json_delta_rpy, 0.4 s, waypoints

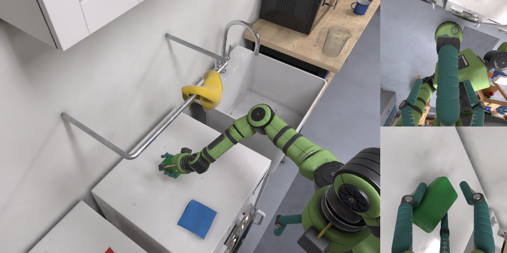R 504 -577 924, 47 -51 -72, 48 -53 70, 70. L 287 -15 1492, 0 0 -100, 0 -100 0, 102. Camera 521 117 2033, -10 -62 -78, -99 16 0

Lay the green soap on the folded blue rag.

{"right": {"position": {"x": -55.4, "y": 151.9, "z": 8.0}, "rotation": {"roll": 0.1, "pitch": 0.1, "yaw": -6.9}, "grip": 0.55}, "left": {"position": {"x": -0.5, "y": 0.7, "z": 0.1}, "rotation": {"roll": -0.1, "pitch": -0.1, "yaw": 0.0}}}
